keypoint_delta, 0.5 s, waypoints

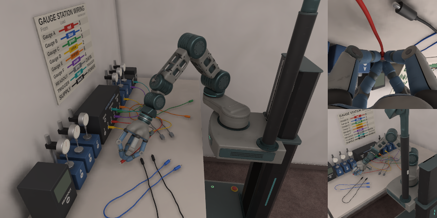R -159 640 682, -46 67 -59, 26 -53 -81, 8, tips 0 -17 156, 17 0 156, 0 10 153, -9 0 152. Base. Camera 1566, 0 52 85, 100 0 0

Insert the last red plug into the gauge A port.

R488497380462498550444506560t500514493i477500486m500485490r514500491 B500500500
